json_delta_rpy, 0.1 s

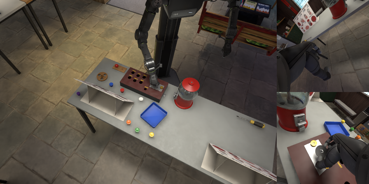R 454 -260 897, -11 31 -94, 98 -15 -16, 22, tips 14 15 91, 14 62 92, 5 37 58, -9 34 52, -18 34 47. L 307 375 953, 0 0 -100, -94 35 0, 33, tips 13 -8 92, 13 -70 93, 5 -37 62, -8 -34 55, -18 -33 50. Base. Camera 1244 -587 2090, -53 11 -84, 21 98 0

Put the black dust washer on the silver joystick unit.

{"right": {"position": {"x": 0.2, "y": 0.0, "z": -1.1}, "grip": 0.24}}
